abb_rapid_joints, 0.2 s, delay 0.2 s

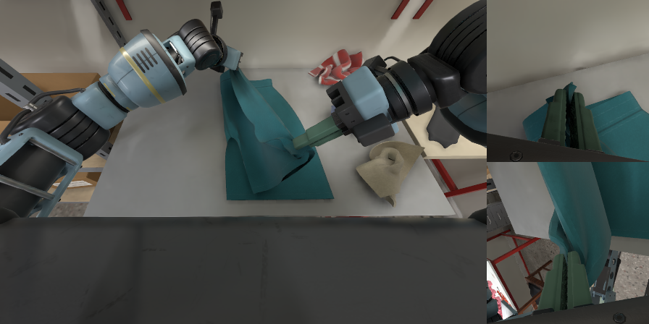R joints 96 52 -46 134 106 -77 -104, 370 -105 945, -6 67 -74, 0 -74 -67, 3. L joints 105 17 -70 75 36 -52 -148, 760 35 868, 77 -30 -56, -44 -89 -13, 7. Torso joints 309. Base. Head 0 63. Camera 208 0 1189, 46 0 -89, 0 -100 0
T_ROB_R: MoveAbsJ [96.2,52.4,-46.2,133.7,106.1,-76.6,-104.3], vmax, fine, tool0;
T_ROB_R: g_MoveTo 2.9;
T_ROB_L: MoveAbsJ [105.2,17.4,-70.1,75.0,36.2,-52.0,-148.0], vmax, fine, tool0;
T_ROB_L: g_MoveTo 6.6;
Set_torso [308.9];
Set_base [0.0,0.0,0.0];
Set_head [0.1,62.9];

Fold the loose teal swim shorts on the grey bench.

T_ROB_R: MoveAbsJ [93.6,54.5,-45.9,133.6,107.0,-76.5,-107.5], vmax, fine, tool0;
T_ROB_R: g_MoveTo 0.0;
T_ROB_L: MoveAbsJ [105.5,15.9,-70.8,73.4,35.5,-51.7,-148.7], vmax, fine, tool0;
T_ROB_L: g_MoveTo 6.4;
